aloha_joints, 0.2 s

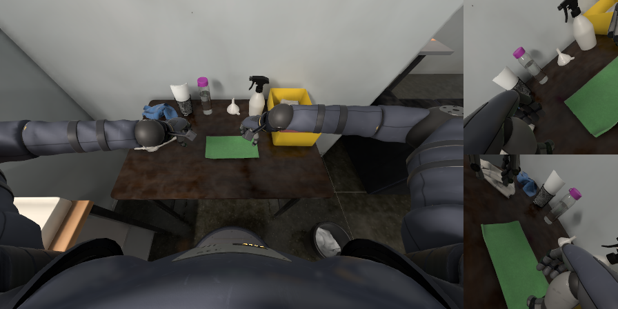R joints 82 40 -100 110 50 -51 49, 520 -71 795, 1 -3 -100, 81 59 -1, 43, tips 15 18 124, 21 76 126, 4 76 126, -13 77 122, -28 79 109. L joints 86 56 -108 125 29 -60 84, 509 181 812, 13 -4 -99, -99 11 -13, 40, tips 15 -19 124, 21 -74 125, 4 -74 125, -13 -75 122, -27 -76 110. Torso joints 603. Base. Head 0 57. Camera 120 0 1301, 54 0 -84, 0 -100 0
[1.500, 0.982, -1.891, 2.176, 0.504, -1.039, 1.474, 0.42, 0.015, -0.019, 0.124, 0.021, -0.074, 0.125, 0.004, -0.074, 0.125, -0.013, -0.075, 0.122, -0.027, -0.076, 0.110, 1.427, 0.696, -1.753, 1.928, 0.869, -0.894, 0.852, 0.45, 0.015, 0.018, 0.124, 0.021, 0.076, 0.126, 0.004, 0.076, 0.126, -0.013, 0.077, 0.122, -0.028, 0.079, 0.109, 0.603, 0.000, 0.000, 0.000, 0.002, 1.001]

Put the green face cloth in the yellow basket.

[1.526, 0.982, -1.894, 2.154, 0.565, -1.045, 1.452, 0.42, 0.015, -0.019, 0.124, 0.021, -0.074, 0.125, 0.004, -0.074, 0.125, -0.013, -0.075, 0.122, -0.027, -0.077, 0.110, 1.436, 0.680, -1.767, 1.886, 0.929, -0.823, 0.725, 0.45, 0.015, 0.017, 0.124, 0.021, 0.076, 0.126, 0.004, 0.076, 0.125, -0.013, 0.077, 0.122, -0.028, 0.079, 0.109, 0.603, 0.000, 0.000, 0.000, 0.001, 1.001]
